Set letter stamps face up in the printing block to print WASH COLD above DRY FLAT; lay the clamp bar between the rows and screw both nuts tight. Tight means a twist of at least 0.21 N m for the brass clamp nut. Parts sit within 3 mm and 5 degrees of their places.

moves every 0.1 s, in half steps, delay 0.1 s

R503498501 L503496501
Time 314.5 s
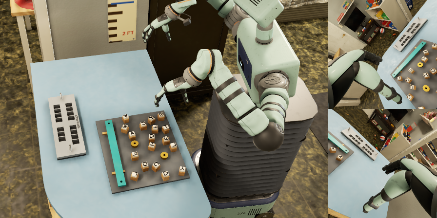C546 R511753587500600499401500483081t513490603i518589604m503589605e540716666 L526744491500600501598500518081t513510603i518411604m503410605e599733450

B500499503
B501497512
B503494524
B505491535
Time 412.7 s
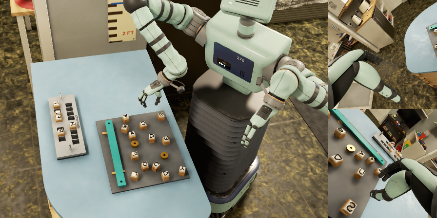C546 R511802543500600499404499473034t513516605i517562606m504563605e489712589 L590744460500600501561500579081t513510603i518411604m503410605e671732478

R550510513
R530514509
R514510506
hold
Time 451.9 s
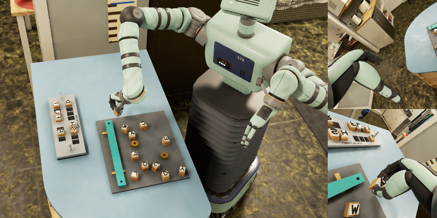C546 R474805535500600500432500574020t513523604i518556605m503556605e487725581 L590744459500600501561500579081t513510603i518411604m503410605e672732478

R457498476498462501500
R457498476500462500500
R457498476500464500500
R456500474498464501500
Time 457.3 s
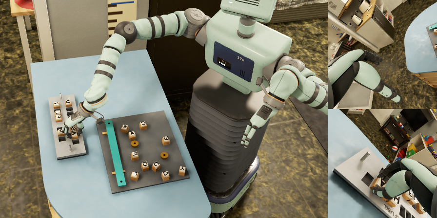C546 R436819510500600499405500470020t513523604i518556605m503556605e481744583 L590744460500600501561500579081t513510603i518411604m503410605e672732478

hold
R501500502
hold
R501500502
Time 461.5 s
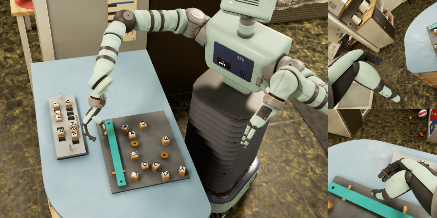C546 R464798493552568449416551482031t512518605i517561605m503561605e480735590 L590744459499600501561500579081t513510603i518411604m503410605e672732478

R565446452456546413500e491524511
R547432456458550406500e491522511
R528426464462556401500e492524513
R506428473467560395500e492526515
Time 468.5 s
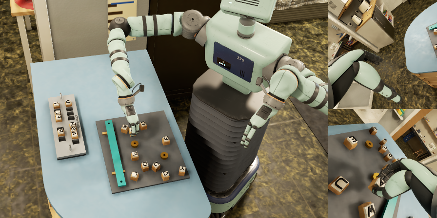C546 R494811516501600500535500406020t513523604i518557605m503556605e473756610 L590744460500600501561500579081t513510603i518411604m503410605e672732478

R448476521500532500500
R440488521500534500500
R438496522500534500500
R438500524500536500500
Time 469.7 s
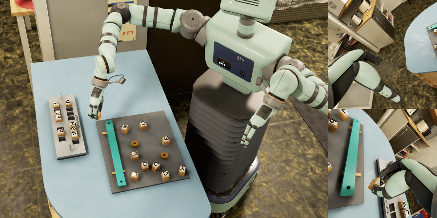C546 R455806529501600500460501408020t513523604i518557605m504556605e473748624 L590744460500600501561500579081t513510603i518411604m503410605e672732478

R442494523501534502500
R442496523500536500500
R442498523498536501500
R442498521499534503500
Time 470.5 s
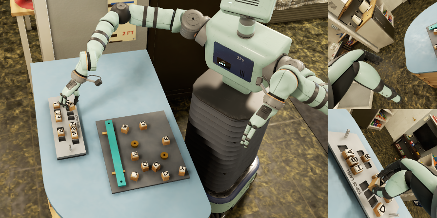C546 R427806539501600500418500442020t513523604i518557605m504556605e473748622 L590744460500600501561500579081t513510603i518411604m503410605e672732478

R445496519501534502500
R451502518501530502500
R464512513501522502500
R483522507501512502500
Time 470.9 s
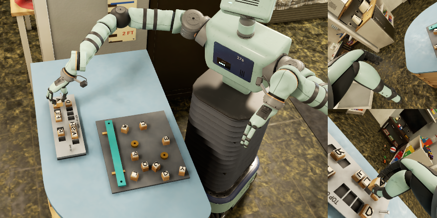C546 R414806543501600500406501465020t513523604i518556605m504556605e473750617 L590744460500600500561500579081t513510603i518411604m503410605e672732478

R497524503
R501518504
R501510504
hold
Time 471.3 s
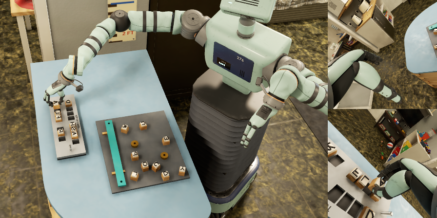C546 R412811544500600500405500470020t513523604i518556605m504556605e473752615 L590744460500600501561500579081t513510603i518411604m503410605e672732478

hold
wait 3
R504496501
hold
hold
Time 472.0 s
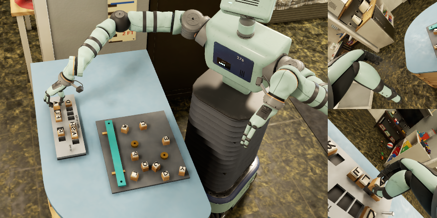C546 R412812544500600500405500470020t513523604i518556605m504556605e473753615 L590744460500600501561500579081t513510603i518411604m503410605e672732478

hold
R503500501498498501500e500498494
R503506501497496499500
R503510501497496499500
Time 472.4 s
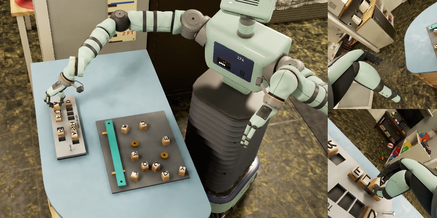C546 R412812544500600500405500469020t513523604i518556605m504556605e473752615 L590744460500600501561500579081t513510603i518411604m503410605e672732478

R501514504
R501512504
R503508501
R503502501
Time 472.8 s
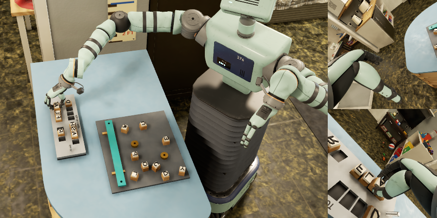C546 R412816544501600499405500468020t513523604i518556605m504556605e473754615 L589744460500600501561500579081t513510603i518411604m503410605e672732478

R503498501
hold
hold
R501498502500498500500
R501498502500496500500
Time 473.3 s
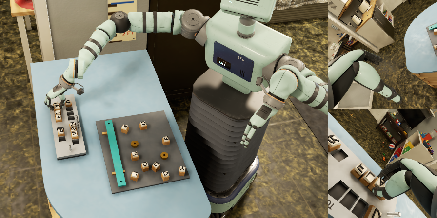C546 R412816544500600499405500468020t513523604i518556605m504556605e473754615 L590744460500600501561500579081t513510603i518411604m503410605e672732478

hold
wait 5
R503498501
R503500501
hold
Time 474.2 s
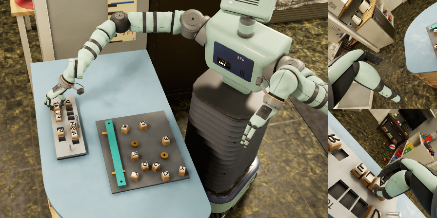C546 R412817544501600499406500466020t513523604i518556605m504556605e473754615 L590744460500600501561500579081t513510603i518411604m503410605e672732478

R501500502
hold
R503500501
hold
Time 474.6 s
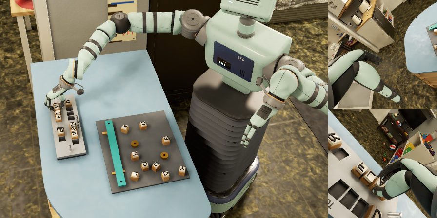C546 R412817544501600499406500466020t513523604i518556605m504556605e473755615 L590744460500600501561500579081t513510603i518411604m503410605e672732478

R501500502
hold
R503498501
R503500501
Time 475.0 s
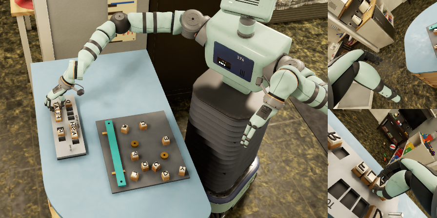C546 R412818544501600499406500466020t513523604i518556605m504556605e473755615 L590744460500600501561500579081t513510603i518411604m503410605e672732478

hold
R501500502
hold
R503498501
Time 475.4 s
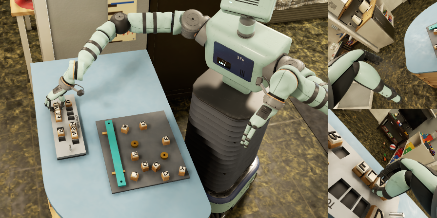C546 R412819544501600499406500466020t513523604i518556605m504556605e473755615 L590744460500600501561500579081t513510603i518411604m503410605e672732478

R503500501
hold
R501500502
hold
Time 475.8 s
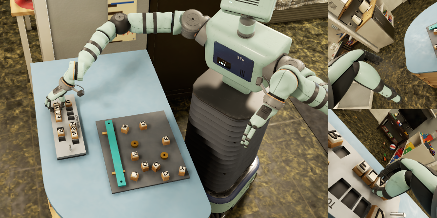C546 R412819544500600499406500466020t513523604i518556605m504556605e473755615 L590744460500600501561500579081t513510603i518411604m503410605e672732478

hold
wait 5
R501498502t500510497i499494498m500496498
Rt500501500i500499500m500499500
Rt500499500i500501500m500501500
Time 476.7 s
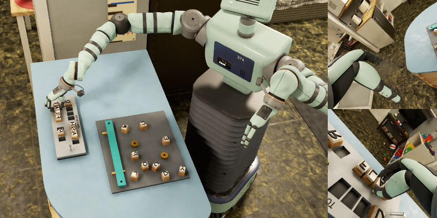C546 R412819544500600499406500466021t513522604i518556605m504556605e473756615 L590744460500600501561500579081t513510603i518411604m503410605e672732478

Rt500499500i500502500m500502500
Rt500499500i500503500m500503500
Rt500498500i500503500m500503500
R503496501t500497500i500503500m500503500
Ri500501500
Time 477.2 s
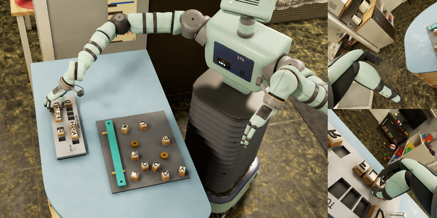C546 R412820545501600499406500466027t513520605i518560605m504560605e473756615 L590744460500600501561500579081t513510603i518411604m503410605e672732478

hold
hold
R503494501
R503488501
R503480503i500501500
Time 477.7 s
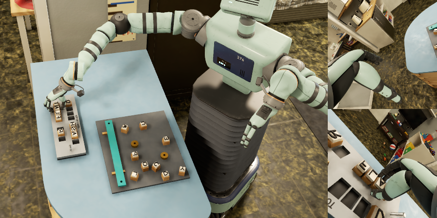C546 R412819545501600499406500466030t513518605i518560605m504561605e473755615 L590744460500600501561500579081t513510603i518411604m503410605e672732478

R503474503
R501472502
R500468500
R501472502
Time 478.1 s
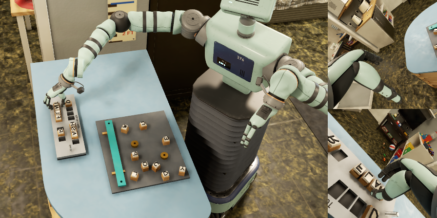C546 R412815545500600499406500466031t513518605i518561605m504561605e473753616 L590744460500600501561500579081t513510603i518411604m503410605e672732478

R501484502
hold
hold
hold
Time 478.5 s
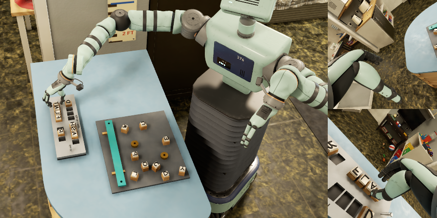C546 R412811545501600499406500466031t513517605i518561605m504561605e473752616 L590744460500600501561500579081t513510603i518411604m503410605e672732478

R509484501
R515468500500498500500
R524458497500490500500
R534456494500482500500t500498500i500501500m500502500
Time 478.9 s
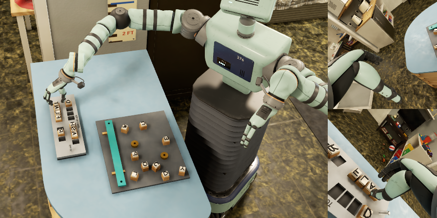C546 R414807544500600499406500465031t513517605i518561605m504561605e473750617 L589744460500600501561500579081t513510603i518411604m503410605e672732478

R537466492500474500500
R537480492500468500500
R537492492500464500500
R535496491500462500500
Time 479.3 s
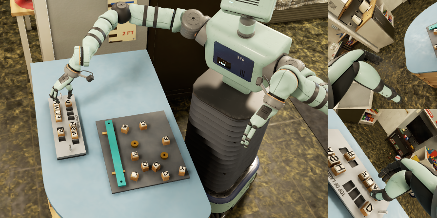C546 R422802542500600499416499446034t513516605i518562605m504563605e473747622 L590744460500600501561500579081t513510603i518411604m503410605e672732478

R535496491500464500500
R536496493499464498500
R536494493499464498500
R536496493500464500500
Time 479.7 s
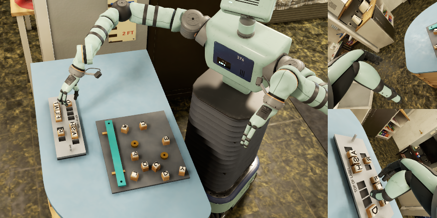C546 R429801540500600499435499424034t513516605i518562605m504563605e473747626 L590744460500600501561500579081t513510603i518411604m503410605e672732478

R534498494500464500500
R535498491499464498500
R536498493499464498500
R535496491500464500500
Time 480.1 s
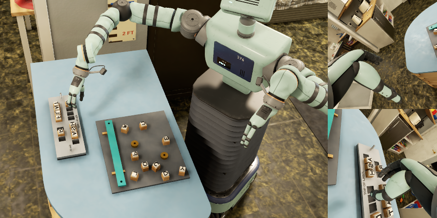C546 R437802538500600499459500409034t513516605i518562605m504563605e474748628 L590744460500600501561500579081t513510603i518411604m503410605e672732478

R535498491500464500500e499504492
R534500494500464500500
R534498494500464500500
R536498493500464500500
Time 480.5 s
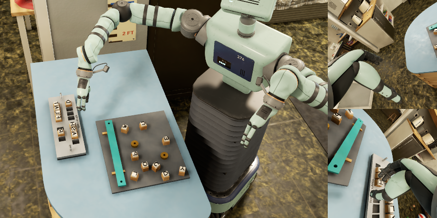C546 R444802536500600500486500401034t513516605i518562605m504563605e474749627 L590744460500600500561500579081t513510603i518411604m503410605e672731478

R536496493500464500500
R536496493501464497500
R536496493501462497500
R535498491500462500500
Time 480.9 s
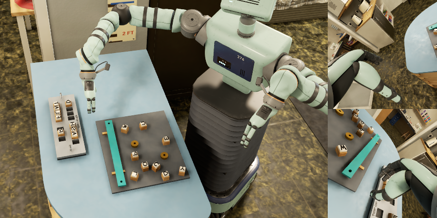C546 R452802534501600500514500401034t513516605i518562605m504563605e473751625 L590744460500600501561500579081t513510603i518411604m503410605e672732478

R534496494500464500500
R536496495500464500500
R536496493500464500500
R535496491500464500500
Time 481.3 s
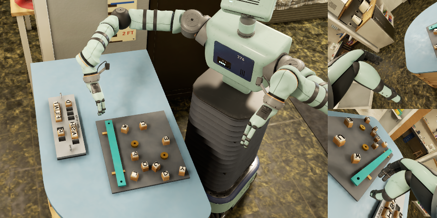C546 R460802532500600500542500409034t513516605i518562605m504563605e473754622 L590744460500600501561500579081t513510603i518411604m503410605e672732478

R535496491500464500500
R536498493500464500500
R536498493500464500500
R536498493502464499500
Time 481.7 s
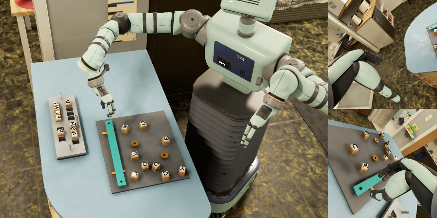C546 R468802530500600500566500425034t513516605i518562605m504563605e473756616 L590744460500600501561500579081t513510603i518411604m503410605e672732478

R536498493502464499500e501502464
R536496493500464500500
R536496493500464500500
R536498493500464500500
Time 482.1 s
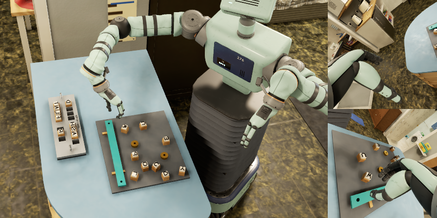C546 R475802528500600500584500446034t513516605i518562605m504563605e473757610 L590744459500600501561500579081t513510603i518411604m503410605e672732478

R536500493500468500500
R535502491500472500500
R531508492500482500500
R526512496500492500500
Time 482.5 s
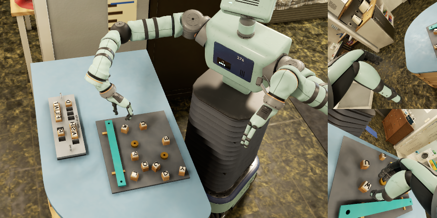C546 R483803526500600500594500467034t513516605i518562605m504563605e474759603 L590744460500600501561500579081t513510603i518411604m503410605e672732478

R516506499
hold
hold
R501498502
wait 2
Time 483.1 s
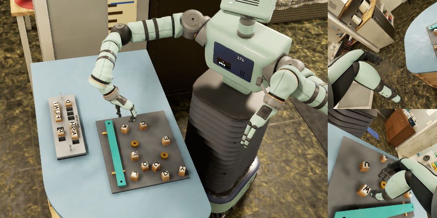C546 R486804525500600500595500469034t513516605i518562605m504563605e475760602 L590744460500600501561500579081t513510603i518411604m503410605e672732478

hold
R501498504
hold
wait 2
R501504502
